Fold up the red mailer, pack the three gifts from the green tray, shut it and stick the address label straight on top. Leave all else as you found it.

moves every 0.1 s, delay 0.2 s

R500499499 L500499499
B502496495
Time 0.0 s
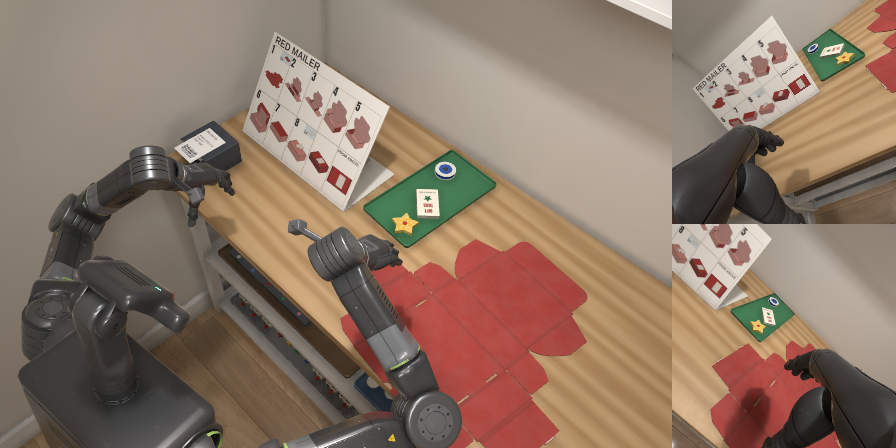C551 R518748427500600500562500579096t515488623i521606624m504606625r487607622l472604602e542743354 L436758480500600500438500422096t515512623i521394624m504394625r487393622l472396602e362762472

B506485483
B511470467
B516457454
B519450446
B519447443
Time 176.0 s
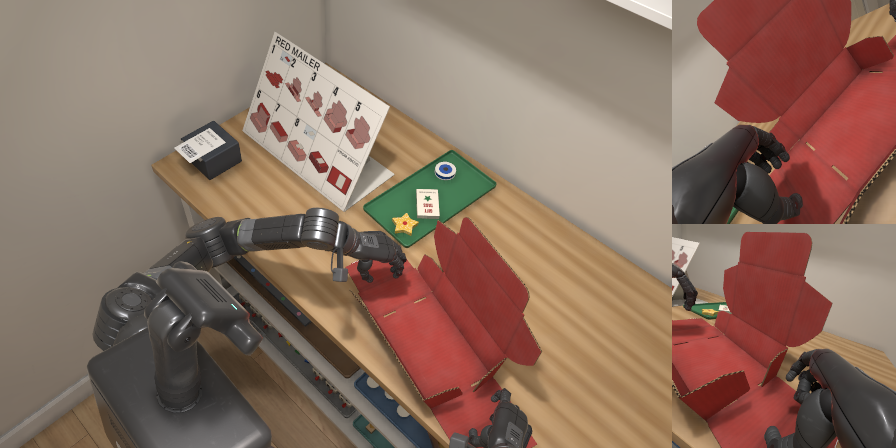C551 R576788372480586548556470577041t515509617i515586618m506544575r490540566l478539560e541760259 L530783450515599503403515481040t515480624i521425625m504425625r487424622l473424609e434777469

R501496488502486489500 L498488472501494496500t500499500i500502500m500501500
R500498487503486490500e491528502 L496495471501493496500t500493499i500504500m500502500
R500500486505486491500 L495501470501493496500t500502500i500499500m500499500
R500502486506486492500 L495505469502493496500t500502500
R500502486506485491500 L494505469502493495500
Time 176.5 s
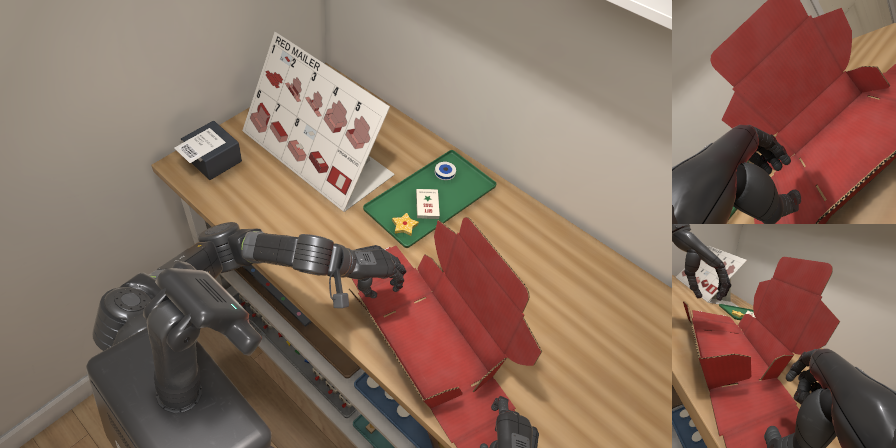C551 R577787365485587547527458587041t515509617i515586618m506544575r490540566l478539560e536769259 L530778434523597508408524469031t515475624i521429625m504429625r487427622l472425609e442778464

R500501487506485491500 L495504469502493495500
R500501487506485491500 L495505470502493496500
R500501487506486492500 L496507473501494496500
R500502487505486492500 L498510479501495497500e512507489
R500505488505487492500 L502518490
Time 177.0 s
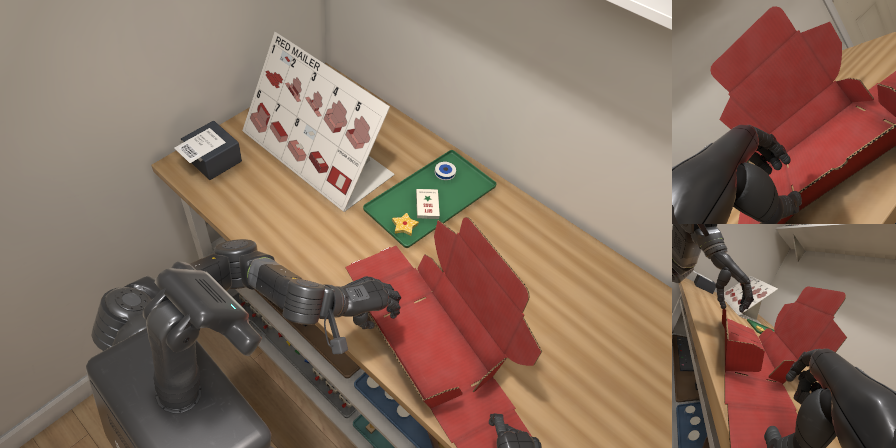C551 R578788358486584553496446584041t515509617i515586618m506544575r490540566l478539560e534780262 L528781419529595514415533459036t515478624i521427625m504427625r487427622l473425609e450783456

R500510490504489493500 L505524500
R500516495 L506523505
R499518498 L505517504
R499513499 L502508502
R499504500500500500500 L500502500
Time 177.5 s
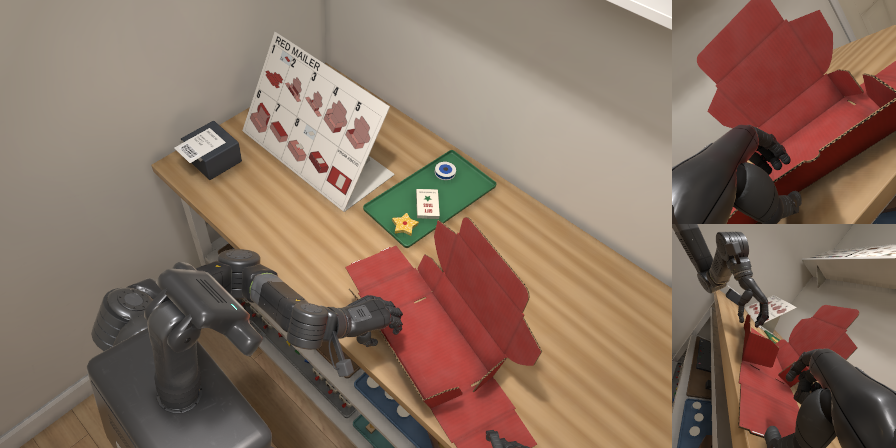C551 R579795354485582555479443579041t515509617i515586618m506544575r490540566l478539560e533785266 L531791417530594515416534457036t515478624i521427625m504427625r487427622l473425609e449788454

hold
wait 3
R499498500
R499497499
L499498500
hold
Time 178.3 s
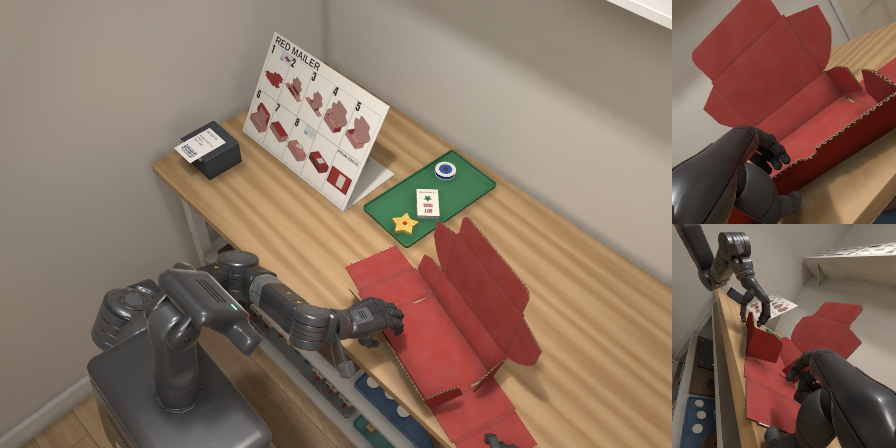C551 R579796353485582555479443579041t515509617i515586618m506544575r490540566l478539560e533786266 L531792417530594515416534457036t515478624i521427625m504427625r487427622l473425609e448788454

hold
hold
L497499500500500499500t500496500i500505500m500505500r500505500l500505500
L496499499501500498500
Lt500496500i500505500r500505500l500505500
Lt500497500i500505500m500505500r500505500l500505500
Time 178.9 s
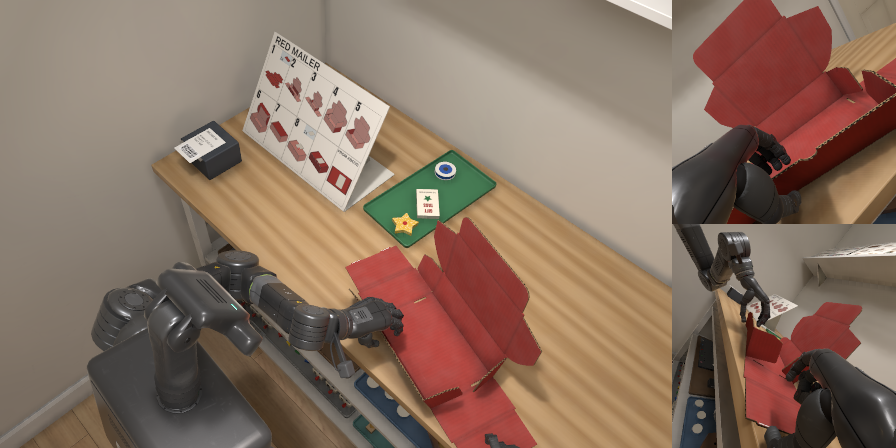C551 R579796353485582555479443579041t515509617i515586618m506544575r490540566l478539560e533786266 L531792417531594516416535458030t515476624i521431625m504431625r487430622l472429609e448788454

Lt500497500i500505500m500505500r500505500l500505500
Lt500497500i500505500r500505500l500505500
Lt500497500i500505500m500505500r500505500l500505500
Lt500496500i500505500m500505500r500505500l500505500
Li500505500m500505500r500505500l500505500
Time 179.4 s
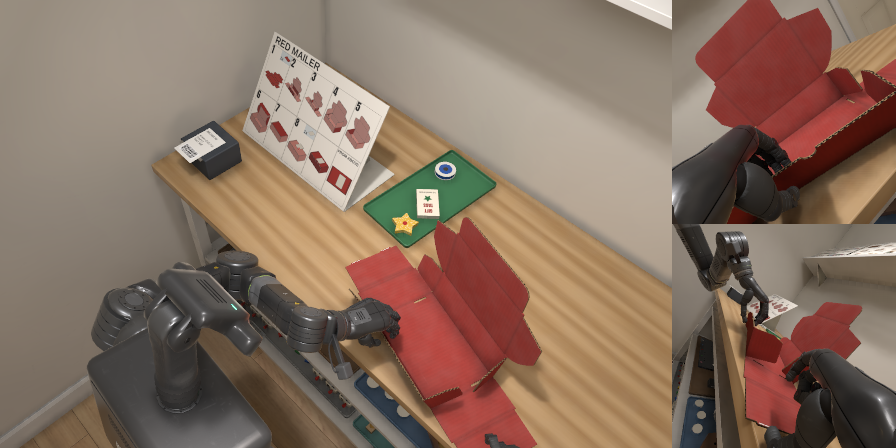C551 R579796353485582555479443579041t515509617i515586618m506544575r490540566l478539560e533786266 L530792417531594516417535458020t515472624i521437625m504436625r487437622l472435609e448788454

Lt500496500i500505500m500505500r500505500l500505500
Lt499496500i500505500m500505500r500505500l500505500
Lt499496500i500505500m500505500r500505500l500505500
Lt500496500i500506500m500505500r500505500l500505500
Lt500496500m500505500r500504500
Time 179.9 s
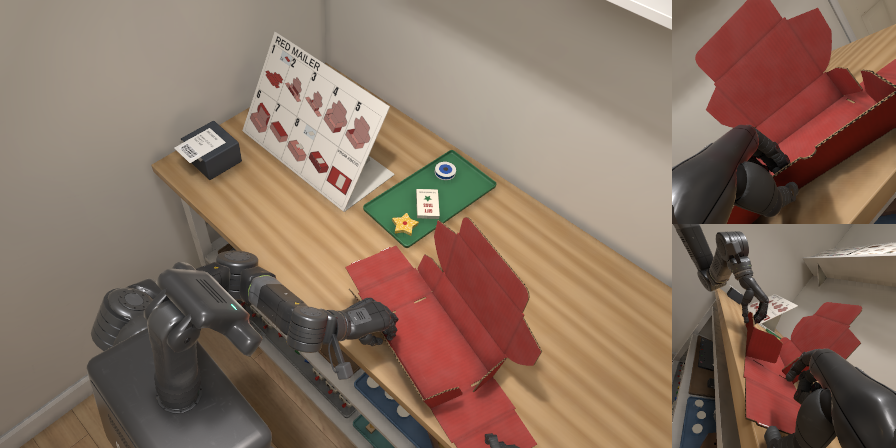C551 R579796353485582555479443579041t515509617i515586618m506544575r490540566l478539560e533786266 L530792417531594516417535458006t515466624i521445626m504445625r487445622l472444609e448788454

Lt500496500
Lt500499500i500503499m500500499r500503500l501502500
L500497501498500503500t501491497i500507498m500502499r500505500l501504500
L503493503496500507500t502483493i499511496m500504497r501504499
L505489504495500509500t503478491i499512495m500505497r501504498
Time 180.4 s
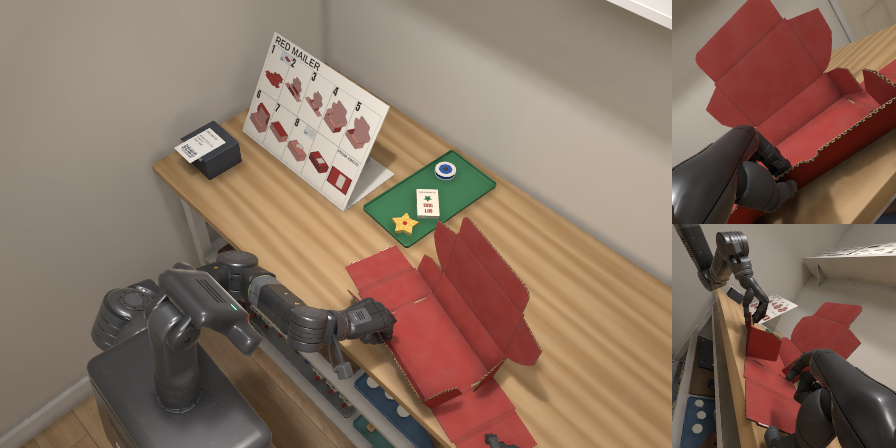C551 R579796353485582555479443579041t515509617i515586618m506544575r490540566l478539560e533786266 L530792417530594515416534457001t515464625i521449626m504448625r487450622l472448609e448788454

L505488503495501510500r501505498e516482502
L504488503495500510500t502478491i498512495m500505498r500504498e515475506
L505487504495500509500e514471508
L505488504494500509500e513471507
Re501497498 L506489504494500510500e512472506
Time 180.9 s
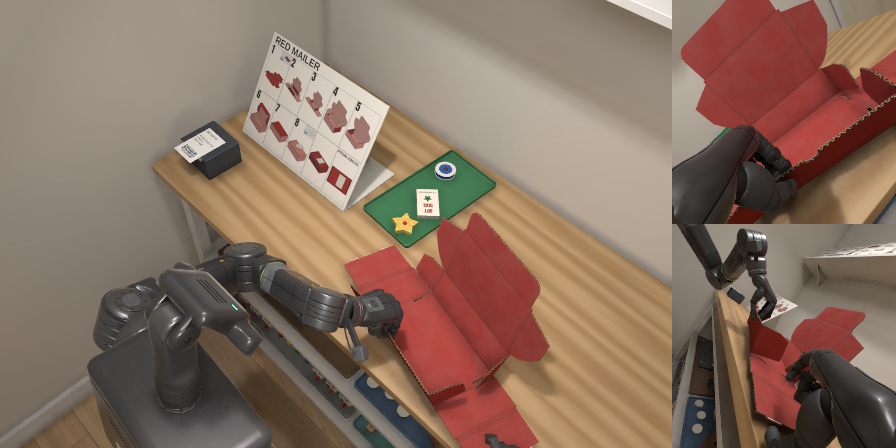C551 R579796353485582555479443579041t515509617i515586618m506544575r490540566l478539560e533786266 L533787418515599508412517456000t515463624i521450626m504450624r487451622l473451609e454781455

L504490503496500507500
L501494502498500504500e505488501
L499498500
hold
hold
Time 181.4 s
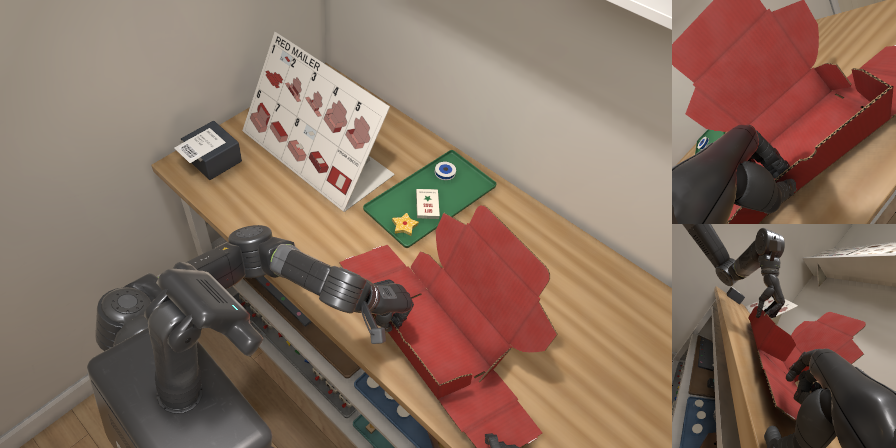C551 R579796353485582555479443579041t515509617i515586618m506544575r490540566l478539560e533785265 L535784419502600501411502455000t515463624i519450626m504450625r487451622l473451609e459769458

R500499503500499500500
R502499506500498500500
R504500509500497499500
R506500510500497499500
R507500511500496500500
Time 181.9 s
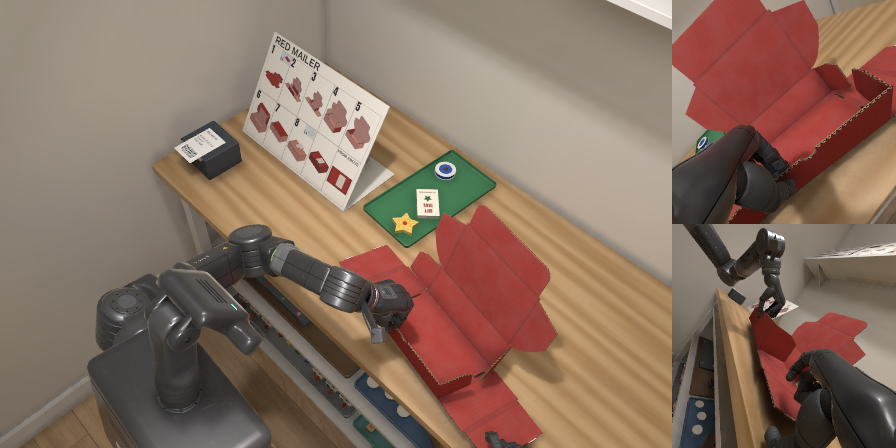C551 R580796355484582555477443579041t515509617i515586618m506544575r490540566l478539560e535785268 L535784419502600501411503455000t515463624i519450626m504450625r487452622l473451609e459769458

R506500512500496500500
R502500512
R498500511500499499500
R494500511
R492499511
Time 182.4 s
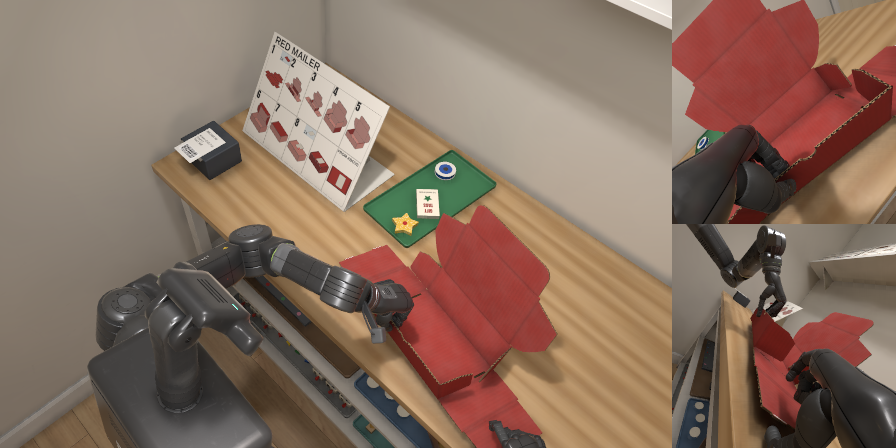C551 R582797361481582554473443577041t515509617i515586618m506544575r490540566l478539560e540786275 L535784419502600501411502455000t515463624i519450626m504450625r487452622l473451609e459769458

R492498510 Lt501479492m501504498
R494498508
hold
hold
R498499500
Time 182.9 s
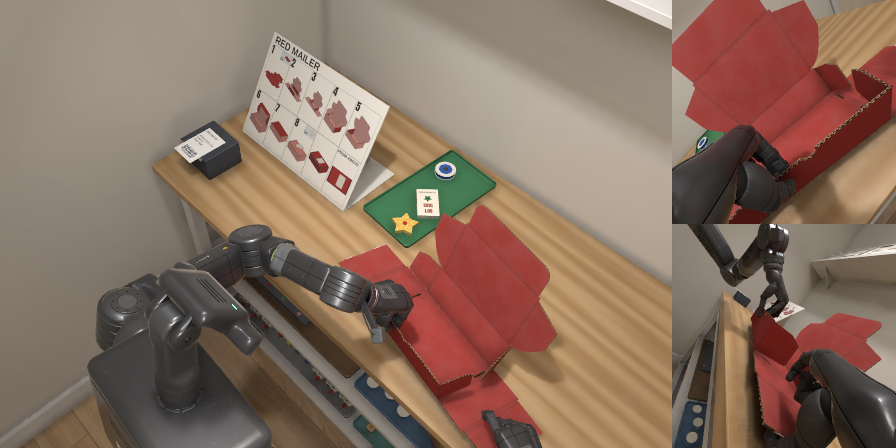C551 R580797366482582554473443577041t515509617i515586618m506544575r490540566l478539560e540787276 L535784419502600501411502455000t514462624i519450626m505450625r487452622l473451609e459769458

Rt500499500
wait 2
L499502501500500501500e500497501
L499506501499500502500e499495503
L499508501
L499508500499500502500e499496503
L499508500
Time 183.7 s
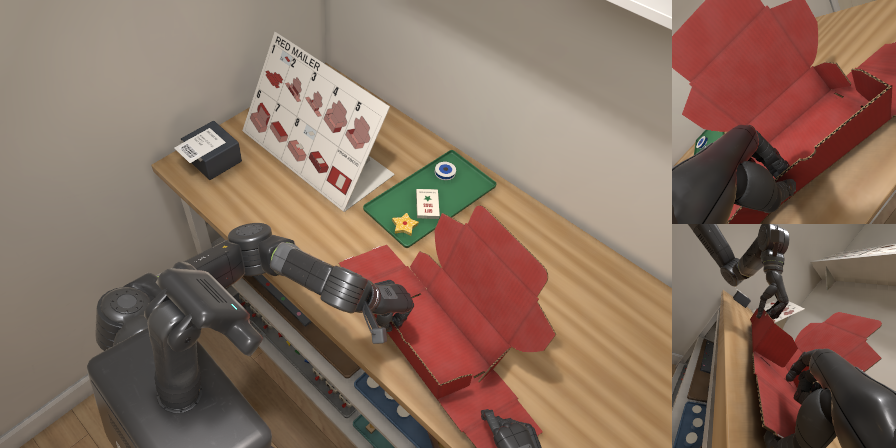C551 R580797366481582554473443577042t515508617i515586618m506544575r490540566l478539560e540787276 L535785420501600500411501455000t514462624i519450626m505450625r487452622l473451609e458768459

Rt500501500 L499507501499499501500
L499508500499499501500
L499507500499500501500
L499504500
hold
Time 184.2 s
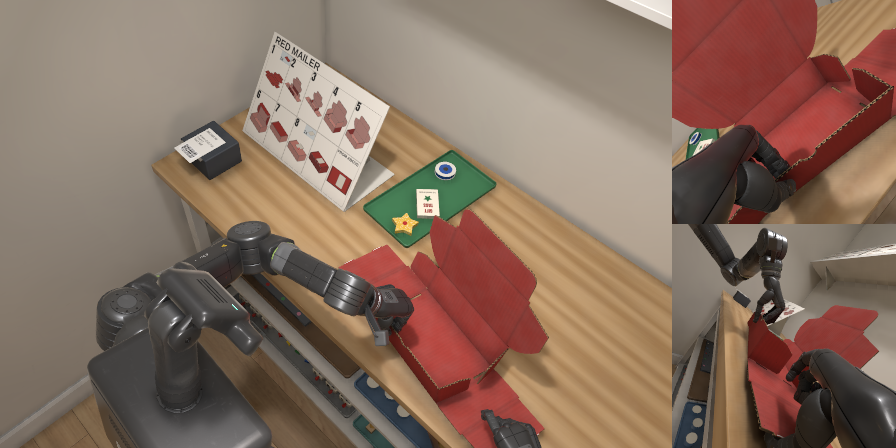C551 R580797366481582554473443577041t515508617i515586618m506544575r490540566l478539560e540787276 L535789420499600499411498455000t514463624i519450626m505450625r487451622l473451609e458769459

hold
L498500500
L498501500
L499502500
L499503500
L499504500
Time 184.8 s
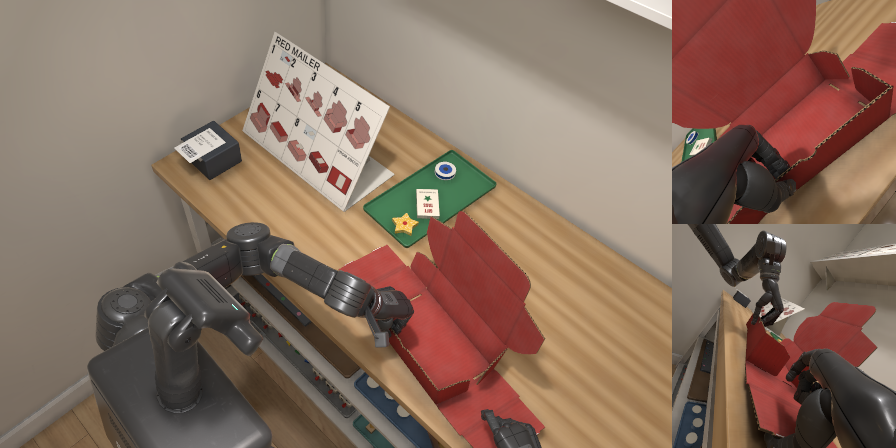C551 R580797366481582554473443577041t515509617i515586618m506544575r490540566l478539560e540787276 L535791419498600498411497455000t514463624i519450626m505450625r487452621l473451609e457770459

L498504500500500501500
Rt501500501
hold
hold
hold
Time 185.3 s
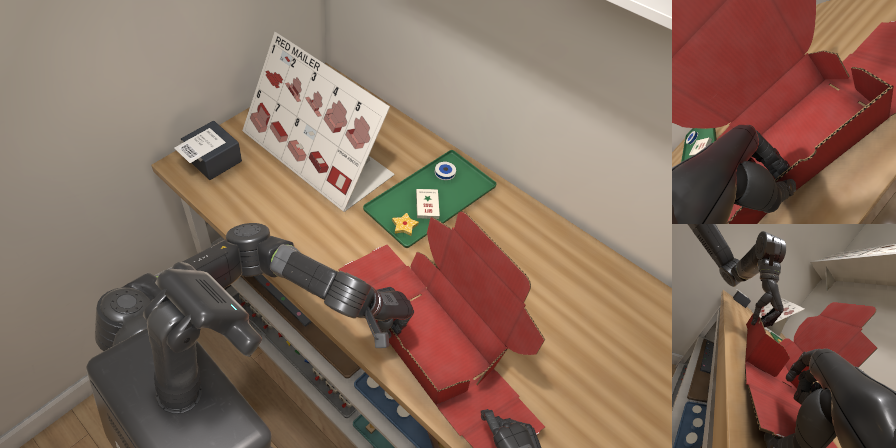C551 R580797366481582554473443577041t515508618i515586618m506544575r490540566l478539560e540787276 L535791419498600498411497455000t514463624i519450626m505450624r487452621l473451609e457770459

R500493501 L496504499502500496500
R500487501 L494504497505500492500
R499482502t499500499 L492504497506500491500
R498480503e506491500 L493504497505500492500
R498478504500499500500 L495504498504500495500
R497479506 L497504499502500497500
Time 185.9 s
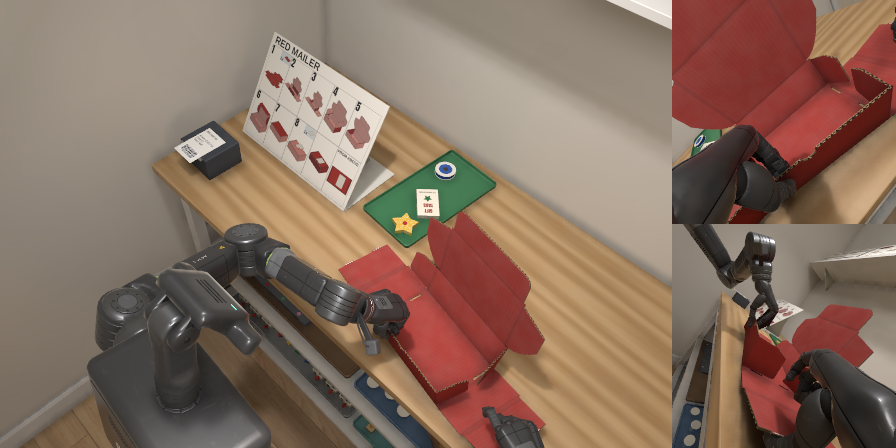C551 R580793366481582554473443577041t516508618i515586618m506544575r490540566l478539560e541786276 L534791419507600504411508455000t514462624i519450626m505450624r487452621l473451609e455771460

R496480507500500500500t500501500 L498504500
R495480508
R494480509t500502500
R493480510
R493481511
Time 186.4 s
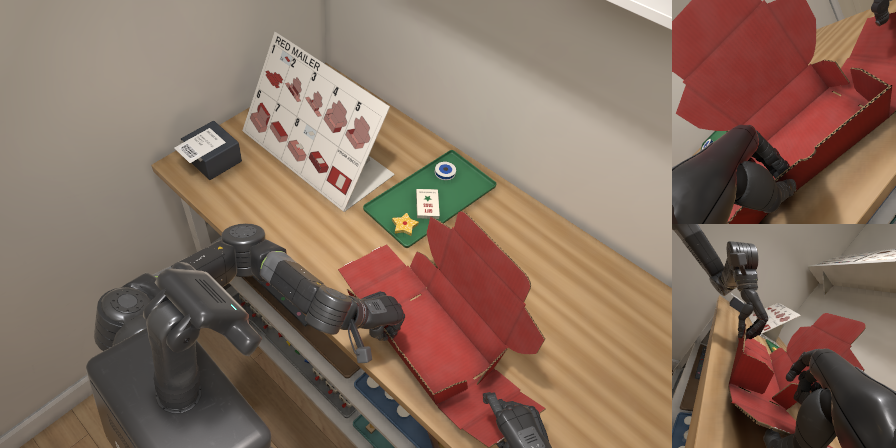C551 R578783369481582554472443577042t515508617i515586618m506544575r490540566l478539560e544783277 L533792418513599507411515456000t514462624i519450626m505450624r487452621l473451609e454772460

R493482511
R492483512t500501499
R491484513 Lt501479491m500503499r501501500
R491485514
R491486514
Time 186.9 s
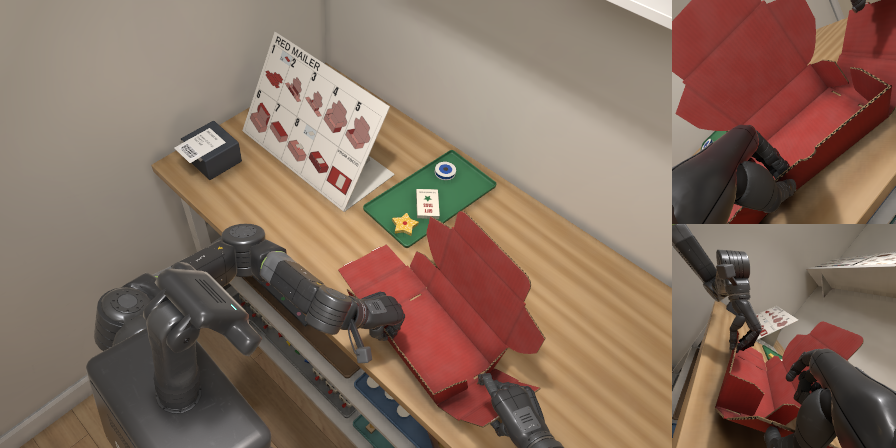C551 R575774375481582554472443577041t515509617i515586618m506544575r490540566l478539560e547780281 L533792418513599507411515456000t514462624i519450626m505450624r487452621l473451609e454772460

R490487515
R490488516e506496507
R489488516t500500501
R490489516
R489491517t500500501
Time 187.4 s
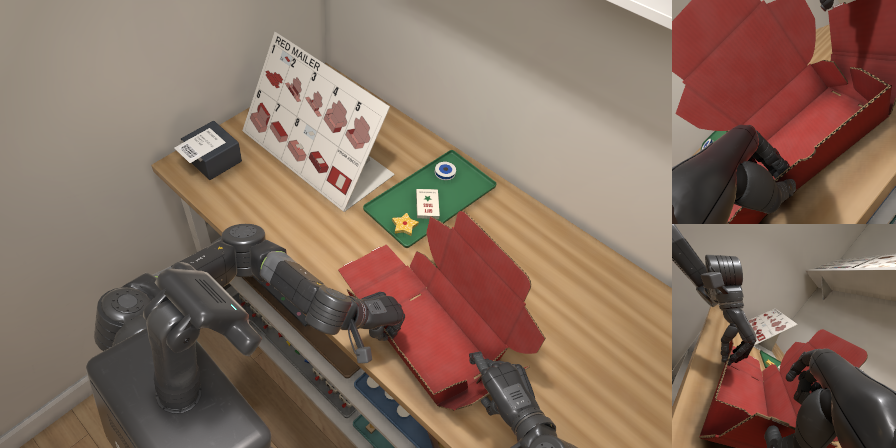C551 R571768383481582554472443577040t515509616i515586618m506544575r490540566l478539560e551779286 L533792418513599507411515456000t514462624i519449626m504450625r488452622l473451609e454773460

R489492517
R488494518
R488495518
R488496518t499501499
R488497518
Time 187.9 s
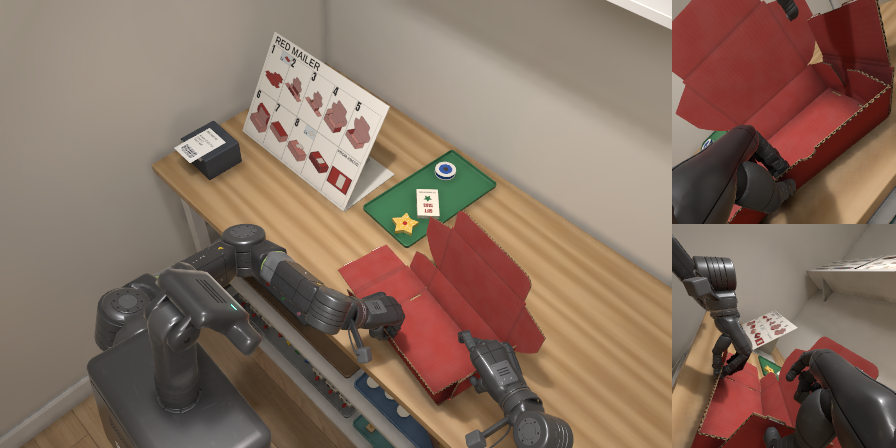C551 R565764392481582554472443577042t515508618i515586618m506544575r490540566l478539560e553779292 L533792418513599507411515456000t514462624i519449626m504450625r488452622l473451609e454772460

R490498515
R491499511
R494499506
Rt501500500
hold
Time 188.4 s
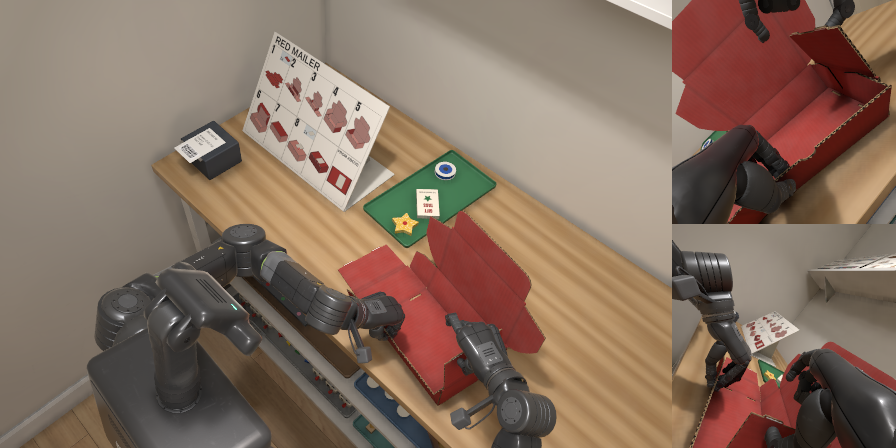C551 R561763399481582554472443577041t514508617i515586618m506544575r490540566l478539560e554779296 L533792418513599507411515456000t514462624i519449626m504450625r488452622l473451609e454772460

hold
Rt501501500 L499503501499500502500
L500503502498500503500
L501503503497500505500
Rt501501500 L501503503497500506500
L502503503497499506500
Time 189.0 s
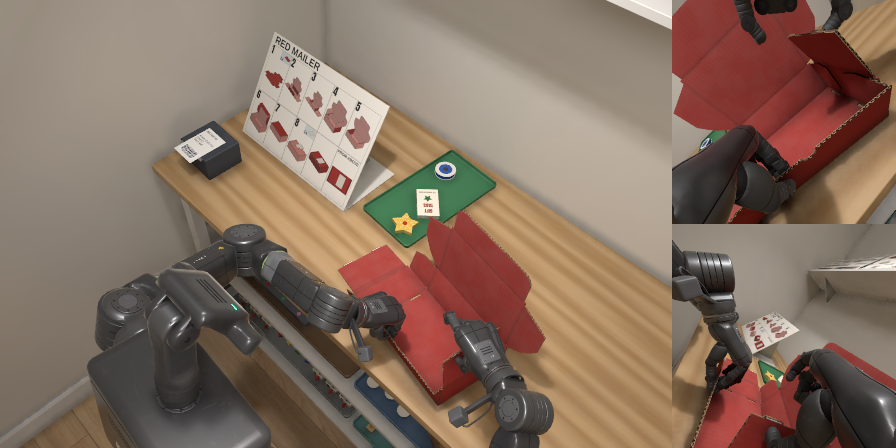C551 R561763399481582554472443577041t515509617i515586618m506544575r490540566l478539560e554779297 L533792418511599506411512456000t514462624i519450626m504450625r488452622l473451609e455772460

L502503504497499505500
Rt501500500 L501503504496500506500
L501503504496500506500
L501503504497500505500
L500503503498500504500
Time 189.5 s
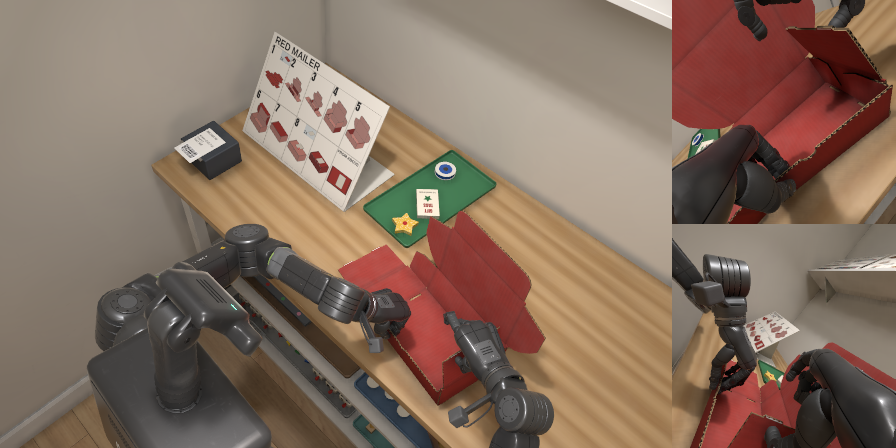C551 R561763399481582554472443577041t515509617i515586618m506544575r490540566l478539560e554779297 L534791419502600500411502455000t514463624i519450626m504450625r488452622l473451609e456771459

hold
hold
R499499501t501500500
R498500503500499500500
R497501505500498500500
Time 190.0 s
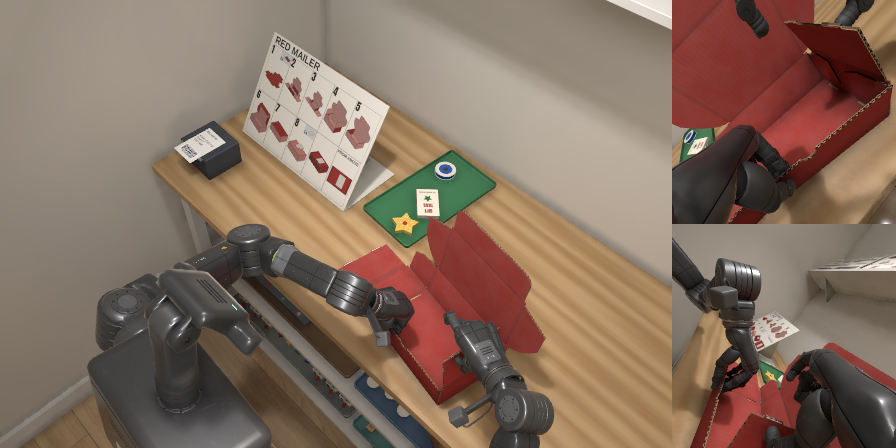C551 R561763399481582554472443577041t515509617i515586618m506544575r490540566l478539560e554779297 L535791420497600497411496455000t514463624i519450626m504450625r488452622l473451609e458770459

R497501506500497500500
R497501506
R498502506
R498502506t499500501
R498501507
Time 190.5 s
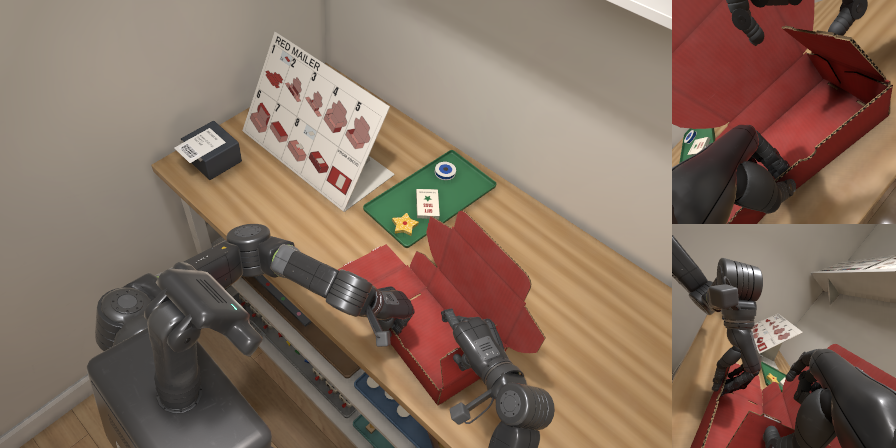C551 R560764401479582553470443576041t516508617i515586618m506544575r490540566l478539560e554780299 L535791420497600497411496455000t514463624i519450626m504450625r488452622l473451609e458770459

R497501507t498500500
R497501506
R497501506
R498502506
R498502506t499501500
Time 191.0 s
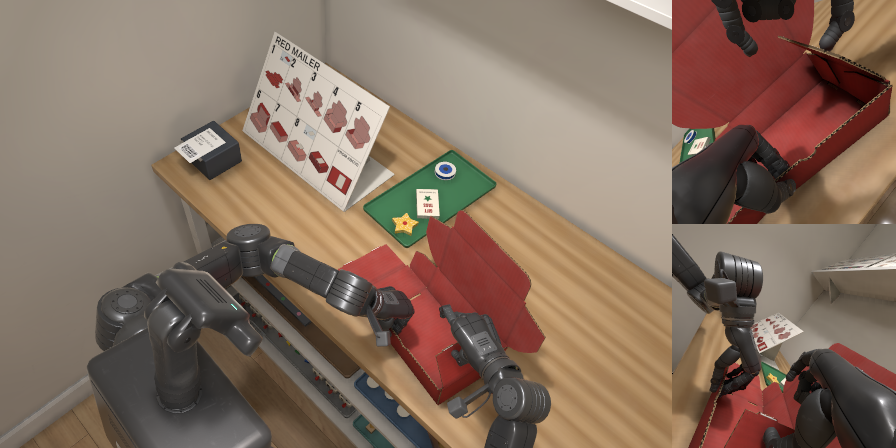C551 R559765404479582553470443576042t515507617i515586618m506544575r490540566l478539560e554781302 L535791420497600497411496455000t514462624i519449626m504450625r488452622l473451609e458770459

R497503506
R497502506t499501500
R498503506
R498503505
R498503505t499501500
